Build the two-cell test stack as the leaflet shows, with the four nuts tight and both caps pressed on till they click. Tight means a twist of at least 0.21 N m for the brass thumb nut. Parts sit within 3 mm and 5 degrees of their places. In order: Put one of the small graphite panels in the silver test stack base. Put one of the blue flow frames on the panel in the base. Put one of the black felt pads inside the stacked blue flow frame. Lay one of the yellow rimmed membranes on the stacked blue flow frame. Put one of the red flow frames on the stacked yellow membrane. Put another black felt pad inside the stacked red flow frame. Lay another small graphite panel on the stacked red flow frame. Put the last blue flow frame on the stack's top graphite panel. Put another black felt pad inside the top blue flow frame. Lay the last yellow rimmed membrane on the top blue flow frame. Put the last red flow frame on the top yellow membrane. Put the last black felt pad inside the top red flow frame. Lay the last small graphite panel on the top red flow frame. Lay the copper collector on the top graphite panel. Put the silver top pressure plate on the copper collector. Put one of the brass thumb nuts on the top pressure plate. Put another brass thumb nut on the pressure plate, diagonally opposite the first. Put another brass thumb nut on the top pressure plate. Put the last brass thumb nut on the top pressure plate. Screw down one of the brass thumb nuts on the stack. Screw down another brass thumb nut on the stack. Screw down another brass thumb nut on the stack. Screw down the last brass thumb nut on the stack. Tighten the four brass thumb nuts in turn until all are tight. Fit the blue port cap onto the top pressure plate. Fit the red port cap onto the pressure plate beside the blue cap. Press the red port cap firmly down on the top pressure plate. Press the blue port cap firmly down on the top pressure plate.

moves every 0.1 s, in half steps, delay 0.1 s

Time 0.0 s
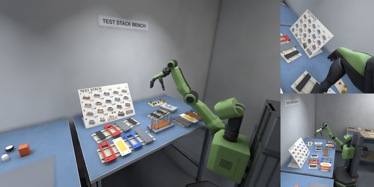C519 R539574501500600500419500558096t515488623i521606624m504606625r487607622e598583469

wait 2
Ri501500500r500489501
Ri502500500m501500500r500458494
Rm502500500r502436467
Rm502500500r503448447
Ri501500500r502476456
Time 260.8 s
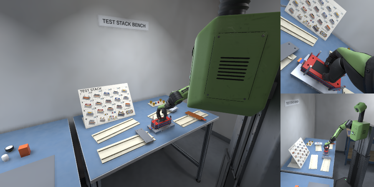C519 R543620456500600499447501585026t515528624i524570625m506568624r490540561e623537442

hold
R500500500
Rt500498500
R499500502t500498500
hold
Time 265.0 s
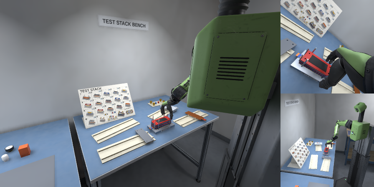C519 R553609451511599502455504589069t515505625i524589625m506589626r490540566e615519455

hold
hold
hold
hold
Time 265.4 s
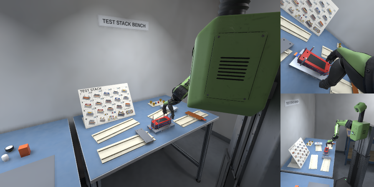C519 R554609451511599501459503591069t515505625i524589625m506589626r490540566e615518456

R498496500500502502500
R495494503499506506500
R490492509498510511500
R486490510499514513500
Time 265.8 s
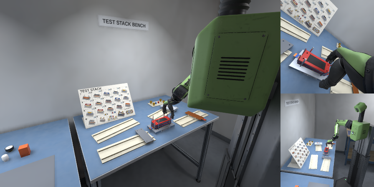C519 R554608451508600500462503592069t515505625i524589625m506589626r490540566e610515459

R487490507500512510500e464476521
R493492504499508506500e467478518
R497496503e480486511
Re495496503
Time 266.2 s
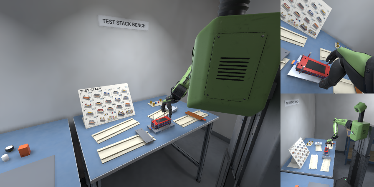C519 R551606453501600500469501595069t515505625i524589625m506589626r490540566e604510462

hold
hold
B499500503
B497500512
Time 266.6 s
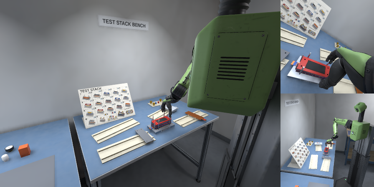C519 R551606453501600500468501595069t515505625i524589625m506589626r490540566e604510462

B494500525
B491500538
R498498499 B488499548
B485499558
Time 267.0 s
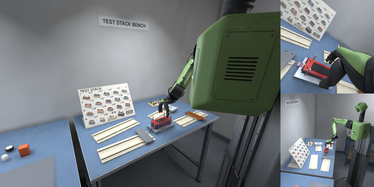C519 R542606449501600500459501591069t515505625i524589625m506589626r490540566e594510464

R500500498500500500500 B483499565
B482499571
B481499575
B480499577
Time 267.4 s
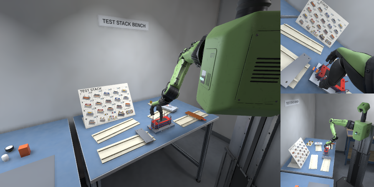C519 R527606438501600500441501580069t515505625i524589625m506589626r490540566e575510464

R498500499 B480499576
B482499573
B483499568
B485499560
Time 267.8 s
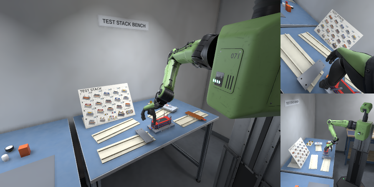C519 R514606423501600500424501565069t515505625i524589625m506589626r490540566e557511459

B487499551
R500500500 B490499540
Re496500499 B493499528
R500500500 B496500515
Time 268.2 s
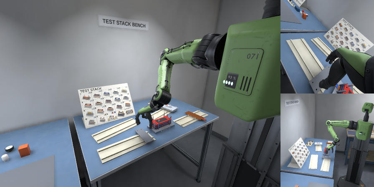C519 R508606414501600500417501555069t515505625i524589625m506589626r490540566e546511455

R500500502
Re500500500
R500500500e509504502
Re504504501
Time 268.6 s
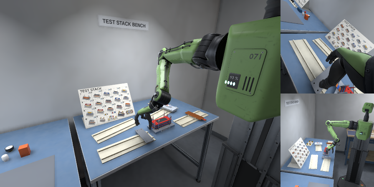C519 R508606414501600500416501555069t515505625i524589625m506589626r490540566e544510454

hold
hold
R496512499499492496500
R492524502498482492500
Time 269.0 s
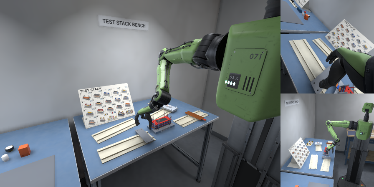C519 R508607414502600500415502553069t515505625i524589625m506589626r490540566e544510454

R486540503495468489500
R484550504493458487500
R485550508491452488500
R488546511491450490500
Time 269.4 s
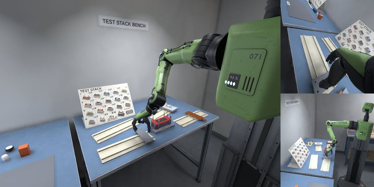C519 R505617415512599498404512526069t515505625i524589625m506589626r490540566e546512455

R493542512490450492500
R497536515489450496500
R500528518487450499500
R505522521486450501500
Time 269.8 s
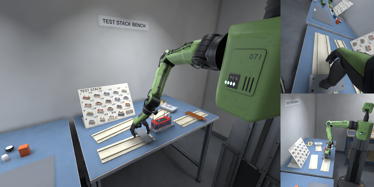C519 R505625418517598496402516487069t515505625i524589625m506589626r490540566e550513455

R509516522486450503500
R512510524487452505500
R517504527485454508500
R519498528486456510500
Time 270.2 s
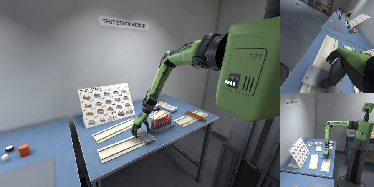C519 R507627424515598491413509451069t515505625i524589625m506589626r490540566e552515455

R515494521490466509500
R511494514493478506500
hold
R502498501498498500500
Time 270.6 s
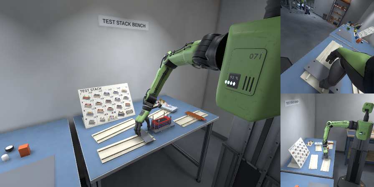C519 R510627427512599488423502436069t515505625i524589625m506589626r490540566e553515455

hold
hold
R500502498502502500500
R500504498502506500500
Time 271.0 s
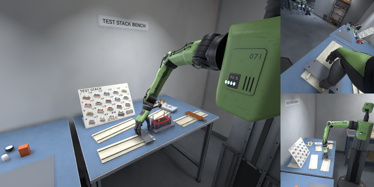C519 R510627427512599488423502436069t515505625i524589625m506589626r490540566e553515456

R500506500504508499500
R502506500504510499500
R502506500503510497500
R500506498506510499500
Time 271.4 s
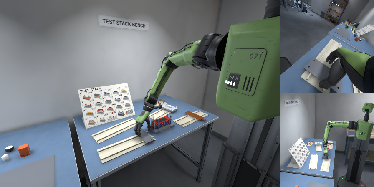C519 R510628427513599490419505442069t515505625i524589625m506589626r490540566e555516456

R500506498506510499500
R500506498508510498500
R501508498508508500500
R502508500509506502500
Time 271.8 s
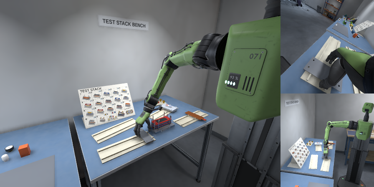C519 R510629427513599494415508448069t515505625i524589625m506589626r490540566e555516456

R502510500508506506500
R500512498506504509500
R502512500505500511500
R502512500502500510500
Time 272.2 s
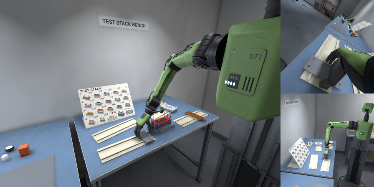C519 R510632427507600499413506451069t515505625i524589625m506589626r490540566e561520455

R502508500502500508500
R500506500501500506500
hold
hold
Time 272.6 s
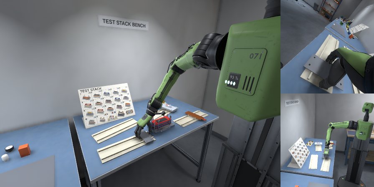C519 R510633427503600500413502451069t515505625i524589625m506589626r490540566e565524455

R500500498
hold
Rt500503500i500496500m500496500
Rt500511500i500488500m500488500
Rm500488500
Rt500510500i500494500m500495500
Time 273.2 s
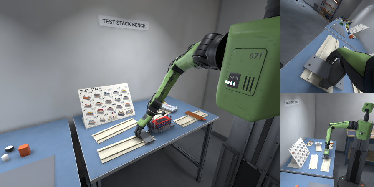C519 R510633427503600500413502451057t515510625i524582626m506582626r490540566e565524455

Rt500501500i499500500m500499499
Rt501507500i499497500m500497499r500500498
Rt501512499i499494499m500493498r500500497
Rt501514498i500493499
Rt501515498i500492499m500492498r500500497
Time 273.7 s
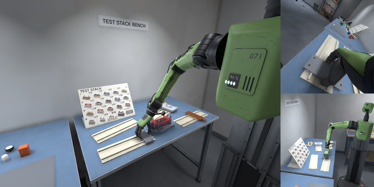C519 R510633427503600500413502451054t515511625i524580625m506580625r490540564e565524455

Rr500500497
hold
R500496500500500498500r500500497
R500494500499500494500
R498488500498498490500r500501497
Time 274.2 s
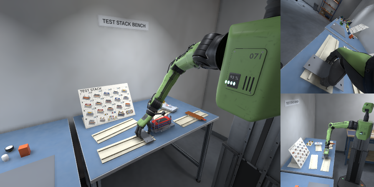C519 R510633427504600499413503451053t515512624i524580625m506580625r490541560e564522455

R496484499497496486500
R496484499498490490500
R498488499497484497500r500501498
R500490500496478501500
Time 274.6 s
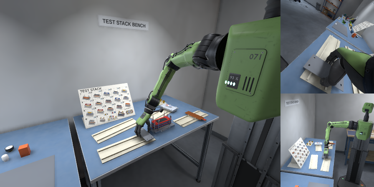C519 R510630427511599498416508446053t515512624i524580625m506580625r490542558e556516456

R501492498497476505500
R497496486500480510500
R490500474504488518500
R479500445505504521500
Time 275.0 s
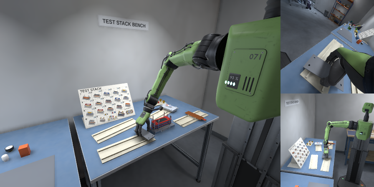C519 R509629425506600498425503434053t515512624i524580625m506580625r490542556e556517456

R473496420504520524500
R468490407502528524500
R467486405501530522500
R467482405499530521500
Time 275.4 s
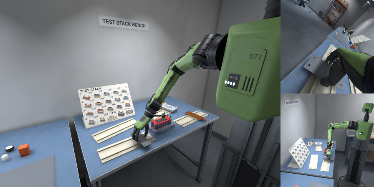C519 R502628409489599501417491445053t515512624i524580625m506580625r490542556e572533451

R465478403498530517500
R463474406497530513500
R463470406496528507500
R463468406495524503500
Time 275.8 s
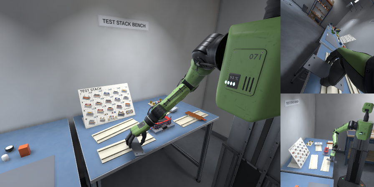C519 R494622388478598504408481466053t515512624i524580625m506580625r490542556e584559433

R464466408493520497500
R466464409492516494500
R466462409491512490500
R469460413491508488500
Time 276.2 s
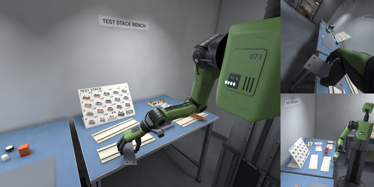C519 R486615368481598502404482480053t515512624i524580625m506580625r490542556e582579405

R474462418490504486500
R483472436493500487500
R490482457494498493500
R495490481497500497500
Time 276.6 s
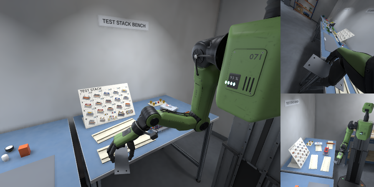C519 R482608353490599497402490483053t515512624i524580625m506580625r490542556e574585386

hold
hold
hold
hold
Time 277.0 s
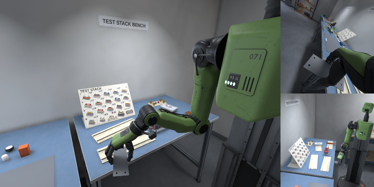C519 R481607351491600496402491484053t515512624i524580625m506580625r490542556e573585385

B501500496
B502500488
B503500478
B504500470
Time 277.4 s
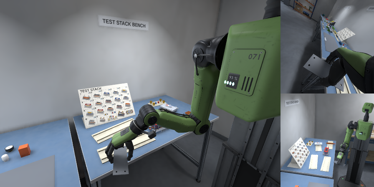C519 R481607355491600496401491487053t515512624i524580625m506580625r490542556e574585386

B505500462
B507500454
B508500446
R500500500 B509500440
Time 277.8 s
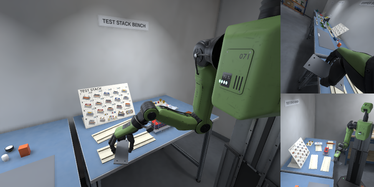C519 R482607369491600498400491500053t515512624i524580625m506580625r490542556e578585388

R500500502 B509499435
B510499430
Rt499515498m499493499r500501500 B511499426
B512499423
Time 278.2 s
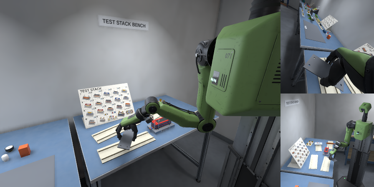C519 R487607392490600500403491521053t515512624i524580625m506580625r490542556e585585390

B512499419
B512499417
Rt502514499m500492499 B512499417
B512499417
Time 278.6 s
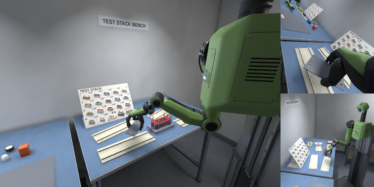C519 R498607416491600502411491544053t513512624i524580625m506580625r490543556e593585390

B512499418
B512499421
B511499425
B510499428
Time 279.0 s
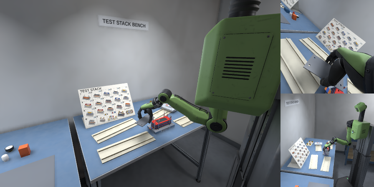C519 R515607436491600504424491564053t514511624i524580625m506580626r490543556e601585389

B510499432
B509499439
B508499445
B507499452
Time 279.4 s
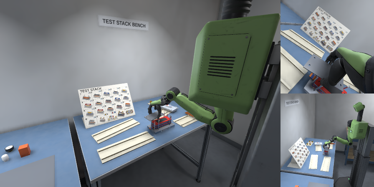C519 R531607449492600506437491577053t514511624i524580625m506580626r490543556e607585386

B506499460
B505500468
B504500475
R498500499 B502500484
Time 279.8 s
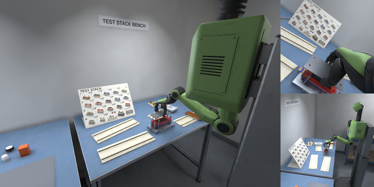C519 R541607455493600507446491583053t514511624i524580625m506580626r490543556e609585385

B501500492
hold
hold
hold
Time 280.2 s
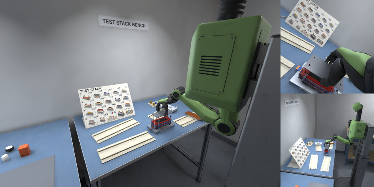C519 R542607455493600507447491584053t514511624i524580625m506580626r490543556e609585384

B497500502
B487500508
B475500515
B469500517
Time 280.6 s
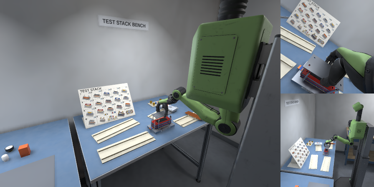C519 R543608451493600506445491583053t514511624i524580625m506580626r490543556e612585381

B476500513
hold
hold
hold
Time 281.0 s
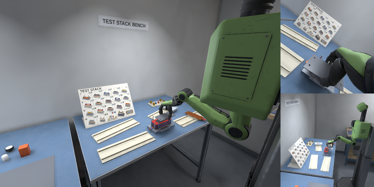C519 R545607445493600506443490581053t514511624i524579625m506580626r490543556e615585377

hold
hold
hold
hold
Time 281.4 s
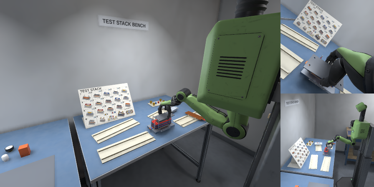C519 R545607445493600506443490581053t514511624i524579625m506580626r490543556e615585377

hold
R496502509
R496504517500502500500
R494506528500504500500
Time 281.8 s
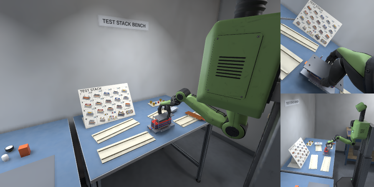C519 R544608447493600506443491582053t514511624i524579625m506580626r490543556e614585379

R492508537500506500500
R489510542500506500500
R490512537500506500500
R494512526
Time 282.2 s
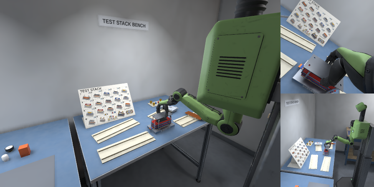C519 R542610455493600506447491584053t514511624i524579625m506580626r490543556e612585385

R497510515
R500510508500502500500
R500508502
R503504497
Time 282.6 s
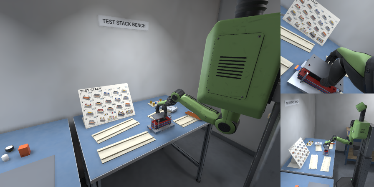C519 R542612457493600506448491585053t514511624i524579625m506580626r490543556e611585387

R504502493
R503502495497500497500
R500504498494500493500
R497504503
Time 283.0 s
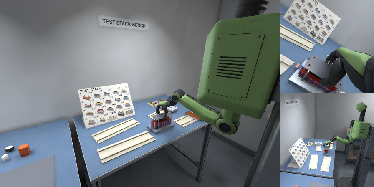C519 R542613457496600504448494585053t514511624i524580625m506580626r490543556e611585387

R495504505
R497502503500500498500
hold
R498498500500500500500
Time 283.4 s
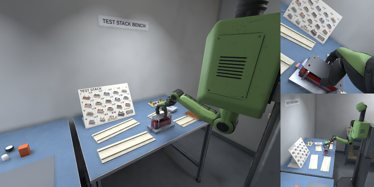C519 R542614457497600503448496585053t515510624i524579625m506579626r490543556e610585388

hold
R500500500
R500504502503500503500
R500508502508500506500
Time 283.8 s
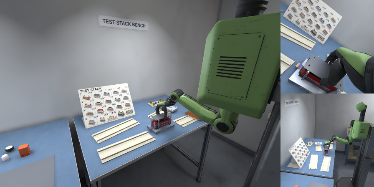C519 R542614457496600504448494585053t515510624i524579625m506579626r490543556e610585387

R500508500506500507500
R500508500
R500510500
R498512500497500497500
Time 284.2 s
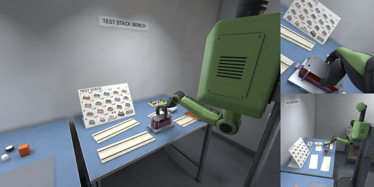C519 R542616457493600507448491585053t515510625i524578625m506578626r490543556e612585385

R496512501491500490500
R497514503486500485500t501517498m500495499
R495514505491500490500m500499499
R495516505495500495500m500499499
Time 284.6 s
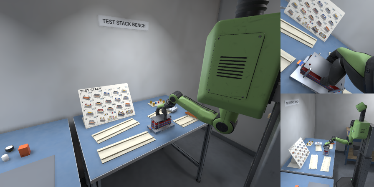C519 R542619457501600499447501585044t515514624i523574625m506573624r490543556e608585388

R497512505t501512499
R497510503
R497512503
hold
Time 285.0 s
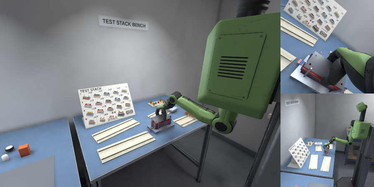C519 R542620457500600499448501585043t515514625i523572624m506572624r490543556e608585388

R499510502
Rt501517498i500496501m500495500
hold
Rt501511499i500501501m500501501r500499502
